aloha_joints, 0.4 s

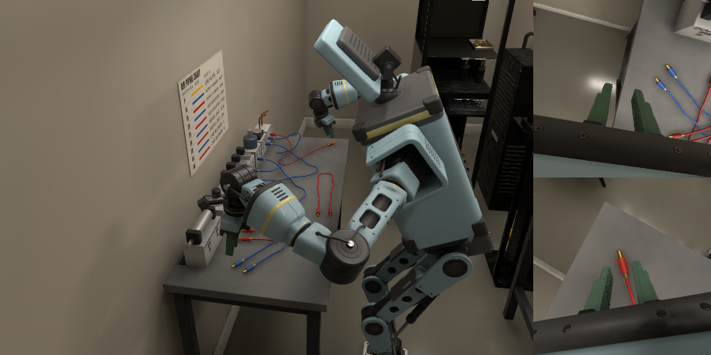R joints 79 88 -69 94 73 -95 145, 334 -640 63, -30 -28 -91, -68 73 0, 28. L joints 78 69 -35 105 77 -103 28, 485 446 187, 17 0 -99, 2 -100 0, 28. Torso joints 417. Base. Camera 148 1340 916, 22 -85 -48, -97 -23 -4
[1.353, 1.201, -0.609, 1.832, 1.345, -1.794, 0.487, 0.26, 1.381, 1.533, -1.201, 1.643, 1.275, -1.655, 2.527, 0.26, 0.417, 0.000, 0.000, 0.000]

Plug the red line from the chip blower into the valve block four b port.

[1.354, 1.200, -0.609, 1.832, 1.345, -1.795, 0.487, 0.26, 1.366, 1.527, -1.210, 1.629, 1.272, -1.631, 2.528, 0.26, 0.417, 0.000, 0.000, 0.000]
